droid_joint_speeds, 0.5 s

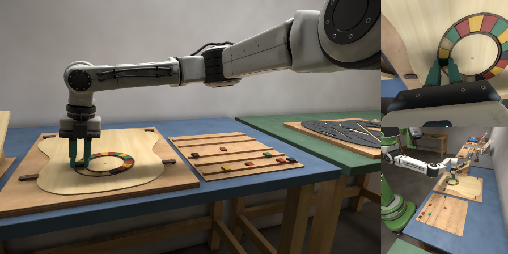R joints 9 80 -96 93 80 -79 -91, 826 319 24, 1 10 -99, -6 -99 -10, 22. Torso joints 425. Base. Camera 167 315 295, 87 -42 -27, -43 -90 4

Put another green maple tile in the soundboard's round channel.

[-0.02, -0.03, 0.03, -0.07, -0.07, -0.02, 0.41, 0.87, 0.000, 0.000, 0.000, 0.000]
